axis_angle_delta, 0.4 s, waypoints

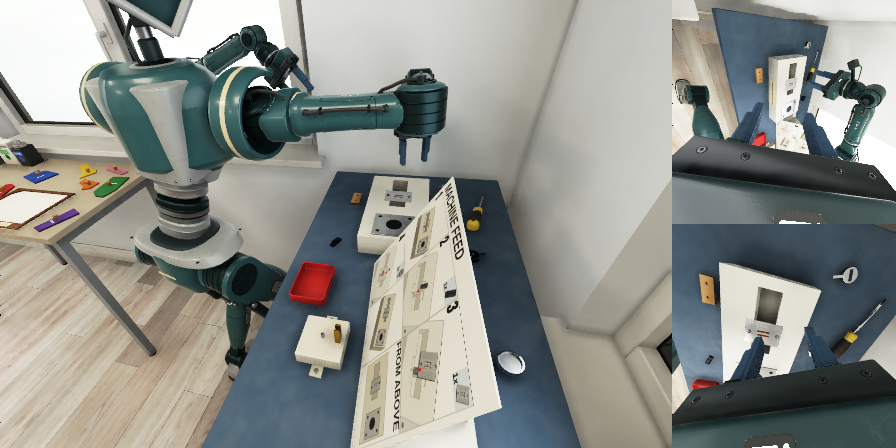R 393 -466 159, -4 -3 -100, 64 -77 0, 56. L 384 -119 322, 1 -70 -71, 0 -71 70, 55. Base. Camera -432 -653 577, 69 39 -62, 44 -89 -7

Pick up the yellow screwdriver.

right position: 0.1 -12.3 -2.5; rotation: -0.01 0.01 -1.00 27.4; gripper: 5.4
left position: 0.0 0.0 0.0
base: 0.0 0.0 0.0
